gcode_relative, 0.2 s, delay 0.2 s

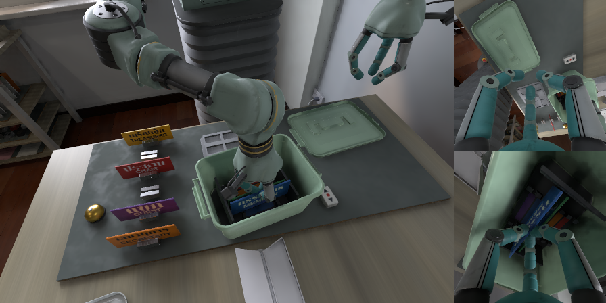R 618 -69 97, 6 7 -100, -99 -16 -7, 1, tips 0 -11 146, 6 4 143, -7 4 145. L 495 222 261, 0 0 -100, 99 12 0, 23, tips 0 20 146, 17 -10 146, -17 -10 146. Base. Camera 863 -173 554, -64 10 -76, 24 97 -7

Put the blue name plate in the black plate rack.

T1 G91 G1 X-0.8 Y0.2 Z-0.6 A0.0 B0.0 C0.0 S0.0
